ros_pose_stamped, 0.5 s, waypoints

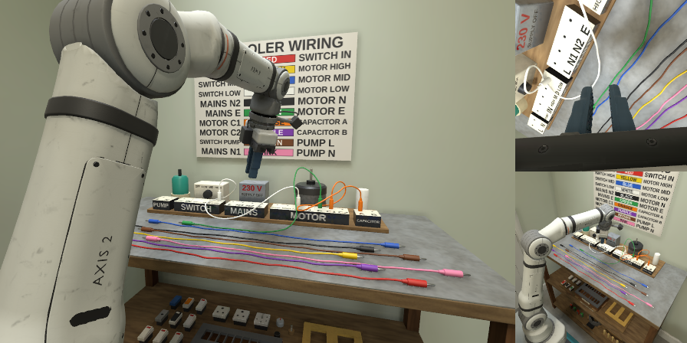R 584 -46 159, 21 26 -94, -80 -51 -32, 17. Camera -55 -208 248, 97 22 -14, 22 -97 0
pose: {position: {x: 0.5837, y: -0.0457, z: 0.1590}, orientation: {x: -0.869, y: 0.465, z: -0.034, w: 0.166}}
gripper: {position: 0.0171}

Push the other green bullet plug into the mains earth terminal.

pose: {position: {x: 0.5759, y: 0.0580, z: 0.1333}, orientation: {x: -0.726, y: 0.627, z: 0.166, w: 0.228}}
